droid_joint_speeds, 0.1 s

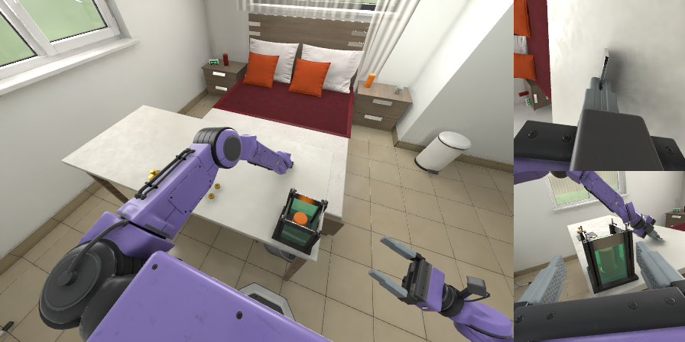R joints 124 112 24 121 151 65 -136, 356 -228 189, 28 96 4, 96 -28 0, 94. L joints 98 -1 21 62 -114 -24 27, 727 133 27, 71 2 -71, -70 -2 -71, 3. Torso joints 758. Base. Camera 120 30 689, 58 25 -77, 39 -92 0

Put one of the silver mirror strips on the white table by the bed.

[0.00, 0.00, 0.00, 0.00, 0.00, 0.00, 0.00, 0.00, -0.01, 0.01, 0.00, 0.00, -0.04, 0.00, 0.03, 0.95, 0.000, 0.000, 0.000, 0.00]
